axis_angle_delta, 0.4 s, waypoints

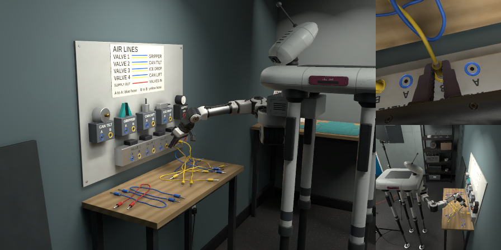R 815 -55 998, 60 0 -80, 0 100 -1, 14. Base. Camera -270 1587 1491, 50 -84 -19, -86 -51 0

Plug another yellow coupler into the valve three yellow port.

position: 1.7 0.0 0.0; rotation: -0.30 -0.09 0.95 0.8; gripper: 0.0
base: 0.0 0.0 0.0
